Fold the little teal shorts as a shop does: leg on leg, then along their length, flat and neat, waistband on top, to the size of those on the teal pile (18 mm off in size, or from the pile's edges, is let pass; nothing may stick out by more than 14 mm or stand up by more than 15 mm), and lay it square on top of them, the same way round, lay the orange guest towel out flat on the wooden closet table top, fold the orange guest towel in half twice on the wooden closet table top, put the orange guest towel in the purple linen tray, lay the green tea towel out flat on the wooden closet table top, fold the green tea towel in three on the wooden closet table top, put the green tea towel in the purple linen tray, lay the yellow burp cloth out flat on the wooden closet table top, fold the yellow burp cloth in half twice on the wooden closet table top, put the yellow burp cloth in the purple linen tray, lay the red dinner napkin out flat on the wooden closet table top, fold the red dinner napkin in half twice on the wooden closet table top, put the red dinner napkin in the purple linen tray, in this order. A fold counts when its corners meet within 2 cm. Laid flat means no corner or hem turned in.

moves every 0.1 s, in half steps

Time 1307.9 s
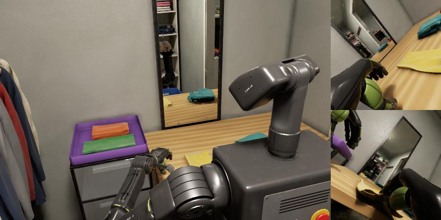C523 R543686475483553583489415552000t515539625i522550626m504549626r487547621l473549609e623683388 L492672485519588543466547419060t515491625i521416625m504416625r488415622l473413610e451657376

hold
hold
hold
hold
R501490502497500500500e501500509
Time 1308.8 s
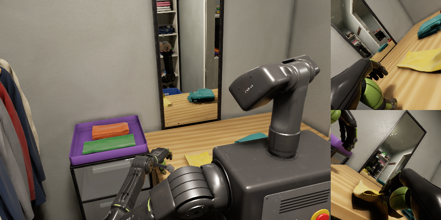C523 R543679478484560578489420559000t515539625i523550626m504549626r487547621l473549609e622683391 L493672485519588543466547419060t515491625i521416625m504416625r488415622l473413610e451657376

R499466518485502496500e486498538
R499466518483502497500e484498539
R498470521483500497500e483496545
R496470525482500496500e484492556
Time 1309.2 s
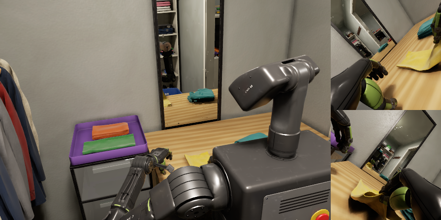C523 R542674482486570570487428569000t515539625i523551626m504549626r487547621l473549609e619683400 L492672485519588543466547419060t515491625i521416625m504416625r488415622l473413610e451657376

R496470528480500497500e485486568
R495472531480500497500e483482572
R496476532479500495500e484478573
R498478534479500495500e484474573
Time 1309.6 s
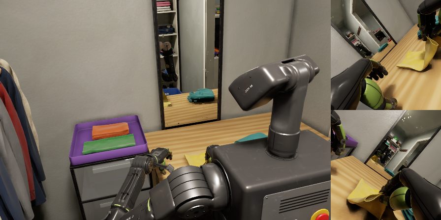C523 R540669488489580559485440579000t515539625i523551626m504549626r487547621l473549609e616679415 L492672486519588543466547419060t515491625i521416625m504416625r488415622l473413610e451657376

R496480535478500497500e484468573
R494484539475500496500e483464575
R493486542475500496500e482458573
R492486543475500496500e482454570
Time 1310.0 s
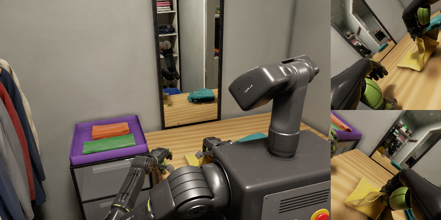C523 R539666497492590544483456588000t515539625i523551626m504549626r487547621l473549609e612672431 L492672485519588543466547419060t515491625i521416625m504416625r488415622l473413610e451657376

R493488545475500496500e482450567
R493492545475500496500e484452559
R495496544476500495500e479458545
R493500542479500495500e475466533
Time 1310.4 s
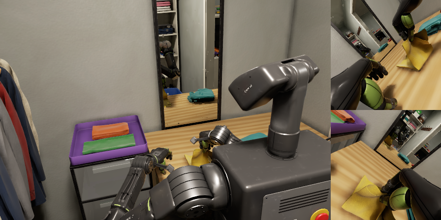C523 R537666506495596526482473595000t515540625i523551626m504549626r487547621l473549609e608662443 L492672486519588543466547419060t515491625i521416625m504416625r488415622l473413610e451657376

R492504540480500497500
R494508539480500497500
R497510540482500499500
R496512538483500497500
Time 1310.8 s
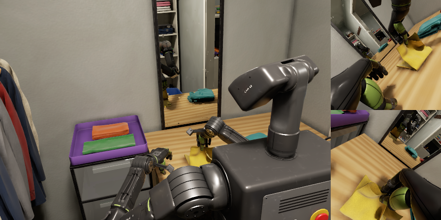C523 R535669514498599512481488598000t515540625i523551626m504549626r487547621l473549609e602655448 L492672485519588543466547419060t515491625i521416625m504416625r488415622l473413610e451657376

R498514534483500497500
R498518531486500498500
R500522530486500498500
R498524528488500497500
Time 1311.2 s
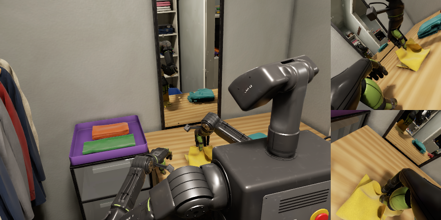C523 R534673521500600500481500598000t515540625i523551626m504549626r487547621l473549609e597650451 L492672485519588543466547419060t515491625i521416625m504416625r488415622l473413610e451657376

R497524527489500498500e485466516
R498526524489500498500e491462521
R501526524489500498500e490460520
R500528520490500500500e486464515
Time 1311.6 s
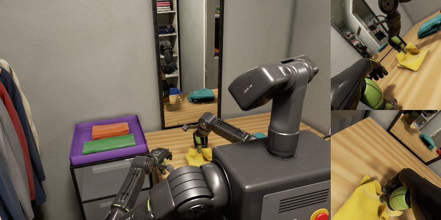C523 R533680527502599490481510598000t515540625i523551626m504549626r487547621l473549609e594640456 L492672486519588543466547419060t515491625i521416625m504416625r488415622l473413610e451657376

R500524517493500500500e485466513
R501522512494500499500e484474509
R502516506494500499500e488482507
R502506503e492490503
